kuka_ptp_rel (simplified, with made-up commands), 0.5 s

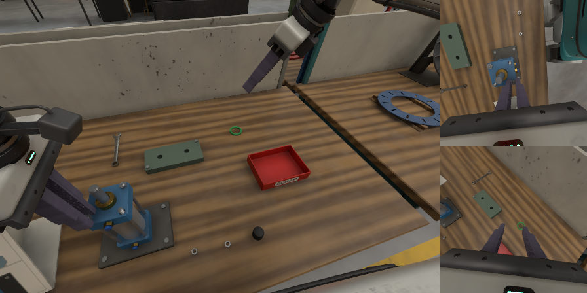R joints 114 51 -99 94 -73 68 -3, 565 -193 261, 35 35 -87, 71 -71 0, 50. L joints 104 53 -83 133 109 -98 -4, 308 186 192, 0 0 -100, -100 -7 0, 12. Torso joints 371. Base. Camera 147 -16 498, 66 -14 -74, -20 -98 0

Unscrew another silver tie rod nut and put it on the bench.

R: PTP_REL {A1 -0.04, A2 -0.01, A3 -0.02, A4 0.01, A5 -0.03, A6 -0.05, A7 0.01}
L: PTP_REL {A1 5.54, A2 -0.02, A3 -5.77, A4 0.13, A5 1.21, A6 2.94, A7 57.88}
L: GRIP(0.0)
